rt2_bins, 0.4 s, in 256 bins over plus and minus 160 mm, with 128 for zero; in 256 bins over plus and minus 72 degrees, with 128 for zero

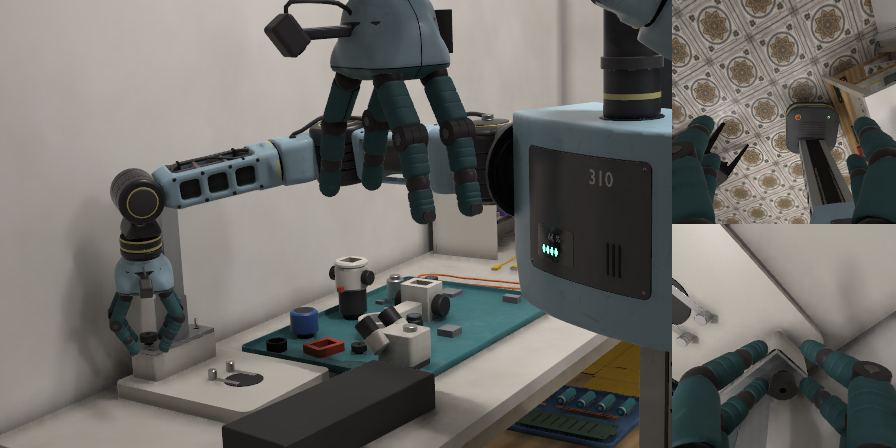R 431 -598 86, -3 -13 -99, 97 -26 1, 26, tips 18 -21 131, 19 22 131, -19 22 131, -19 -22 131. L 494 237 430, 0 0 -100, 0 -100 0, 112, tips 19 66 131, 19 -66 131, -19 -66 131, -19 66 131. Base. Camera 887 901 567, -45 -87 -20, -88 47 -5

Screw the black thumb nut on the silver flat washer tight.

0 133 125 129 128 128 92 236 128 133 126 128 120 125 128 121 125 128 134 125 128 128 128 128 128 128 0 128 128 128 128 128 128 128 128 128 128 128 128 128 128 128
